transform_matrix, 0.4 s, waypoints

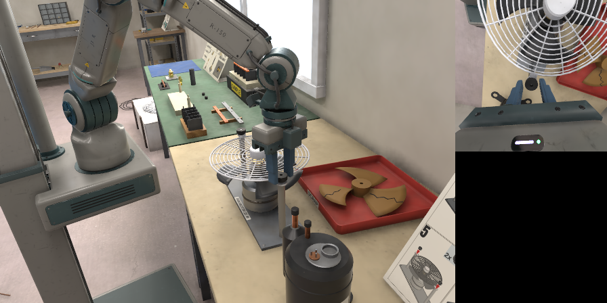R 352 -437 176, 0 0 -100, 99 14 0, 34. Camera -35 -970 560, 40 80 -44, 87 -48 -8
matrix: -0.135 0.991 0.000 0.352 0.991 0.135 -0.003 -0.437 -0.003 -0.001 -1.000 0.176; gripper: 0.034

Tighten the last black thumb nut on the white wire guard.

matrix: -0.091 0.996 0.000 0.352 0.996 0.091 -0.003 -0.437 -0.003 -0.001 -1.000 0.175; gripper: 0.014
